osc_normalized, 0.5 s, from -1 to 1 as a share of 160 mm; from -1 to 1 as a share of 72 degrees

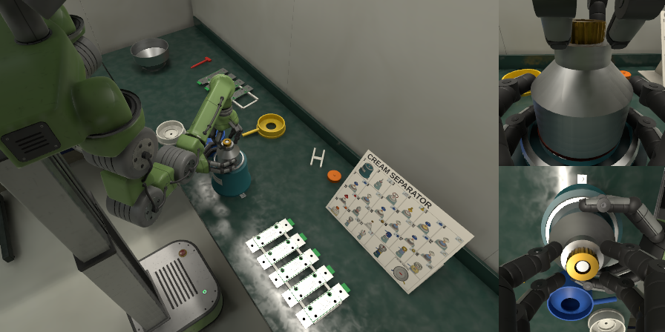R 448 41 1034, 0 0 -100, -100 -2 0, 36, tips 18 -26 147, 18 26 147, -18 26 147, -18 -26 147. L 443 41 960, 99 -13 -10, -13 -99 0, 89, tips 18 53 147, 18 -52 146, -18 -52 146, -18 52 147. Base. Camera 58 -735 1919, 34 54 -77, 83 -55 -2

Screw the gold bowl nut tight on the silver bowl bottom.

[0.000, 0.000, 0.000, 0.000, 0.000, 0.000, 0.73, 0.000, 0.035, -0.012, 0.000, -0.050, -0.016, 0.000, -0.051, -0.016, 0.000, 0.050, -0.016, 0.000, 0.000, 0.000, 0.000, 0.000, 0.000, 0.90, 0.000, -0.206, -0.033, 0.000, 0.281, -0.060, 0.000, 0.285, -0.059, 0.000, -0.288, -0.066, 0.000, 0.000, 0.000]
